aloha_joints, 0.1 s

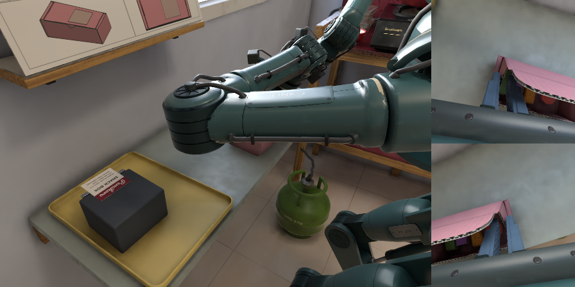R joints 117 30 -125 131 -123 66 113, 429 -103 118, 57 2 -82, -2 -100 -4, 12. L joints 80 31 -87 128 47 -98 99, 425 77 115, 57 2 -82, 9 -100 4, 12. Torso joints 325. Base. Camera 68 621 475, 54 -61 -58, -76 -65 -2
[1.388, 0.545, -1.521, 2.240, 0.813, -1.707, 1.726, 0.11, 2.051, 0.517, -2.178, 2.292, -2.146, 1.153, 1.971, 0.11, 0.325, 0.000, 0.000, 0.000]

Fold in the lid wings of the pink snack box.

[1.400, 0.548, -1.504, 2.265, 0.838, -1.730, 1.737, 0.11, 2.074, 0.524, -2.169, 2.311, -2.121, 1.159, 1.969, 0.11, 0.325, 0.000, 0.000, 0.000]
